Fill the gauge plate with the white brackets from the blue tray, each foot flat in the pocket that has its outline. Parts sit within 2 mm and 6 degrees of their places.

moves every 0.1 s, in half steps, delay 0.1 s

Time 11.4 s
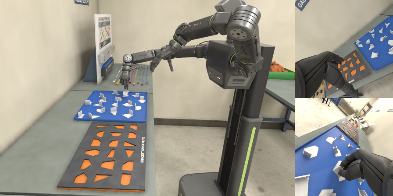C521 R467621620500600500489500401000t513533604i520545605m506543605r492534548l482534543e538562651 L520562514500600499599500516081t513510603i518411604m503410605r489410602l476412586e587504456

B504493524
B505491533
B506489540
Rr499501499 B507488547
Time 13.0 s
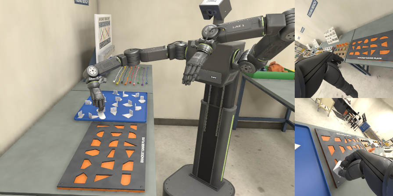C521 R442622514500600500557500418000t513533604i520545605m506543605r491536547l482535542e474562581 L552562471501600500563500578081t513510603i518411604m503410605r489410602l476412586e643504472

B513480579
L503498503 B513481576
B512482572
B510483567
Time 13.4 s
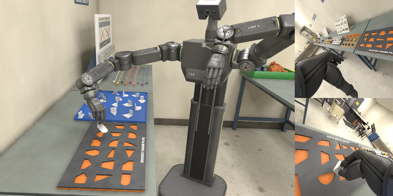C521 R451622479500600500575500434000t513533604i520545605m506543605r491536547l482535542e467562552 L569562463501600500543500590081t513510603i518411604m503410605r489410602l476412586e656504484

B510484561
B509485555
B508487549
B506489542
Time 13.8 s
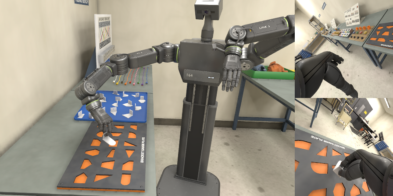C521 R463622455500600500585500448000t513533604i520545605m506543605r491536547l482535542e466562531 L582562459501600500527500596081t513510603i518411604m503410605r489410602l476412586e663504495

B505491534
B504494525
B503496517
B501498509
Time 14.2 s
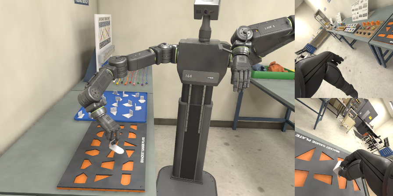C521 R471622443500600500590500456000t513533604i520545605m506543605r491536547l482535542e466562521 L589562458501600500518500598081t513510603i518411604m503410605r489410602l476412586e667504501

Rt500512496i499495499
hold
hold
hold
